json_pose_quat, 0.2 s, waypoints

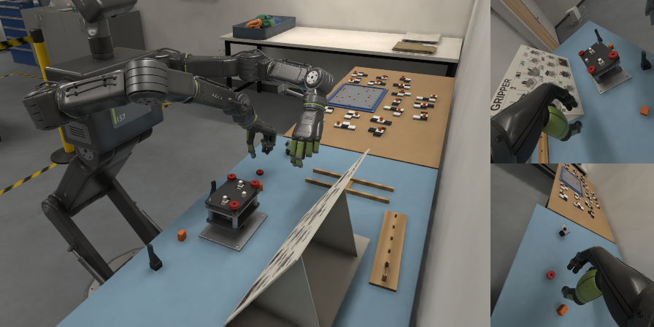R 438 202 105, 0 -1 -100, 37 93 -1, 35, tips 15 22 125, 24 72 126, 6 72 126, -10 40 66, -21 39 60. L 609 123 161, 1 0 -100, -10 99 0, 29, tips 15 -25 124, 23 -69 125, 7 -70 126, -10 -40 66, -22 -39 60. Base. Camera 930 -748 673, -43 75 -50, 87 49 -2
{"right": {"position": [0.438, 0.202, 0.105], "rotation": [0.000, 0.191, 0.982, -0.004], "gripper": 0.035, "thumb": [0.015, 0.022, 0.125], "index": [0.024, 0.072, 0.126], "middle": [0.006, 0.072, 0.126], "ring": [-0.010, 0.040, 0.066], "little": [-0.021, 0.039, 0.060]}, "left": {"position": [0.609, 0.123, 0.161], "rotation": [0.003, -0.050, 0.999, -0.001], "gripper": 0.029, "thumb": [0.015, -0.025, 0.124], "index": [0.023, -0.069, 0.125], "middle": [0.007, -0.070, 0.126], "ring": [-0.010, -0.040, 0.066], "little": [-0.022, -0.039, 0.060]}, "base": [0.000, 0.000, 0.000]}

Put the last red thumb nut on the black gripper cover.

{"right": {"position": [0.431, 0.218, 0.078], "rotation": [-0.001, 0.199, 0.980, -0.001], "little": [-0.022, 0.039, 0.060]}, "left": {"position": [0.609, 0.122, 0.161], "ring": [-0.010, -0.040, 0.065], "little": [-0.021, -0.039, 0.059]}}
